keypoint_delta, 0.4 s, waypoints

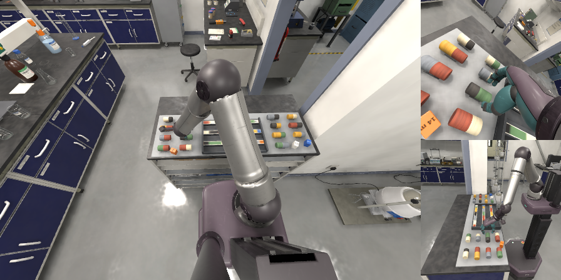R -145 718 475, 0 100 0, -3 0 100, 49, tips 15 15 124, 24 79 125, 6 79 125, -10 40 66, -21 39 60. Base. Camera 796, 0 86 51, 100 0 0

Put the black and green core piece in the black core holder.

R495505501503500507503500494t500506500i500497500m500497500r500500500l500500499
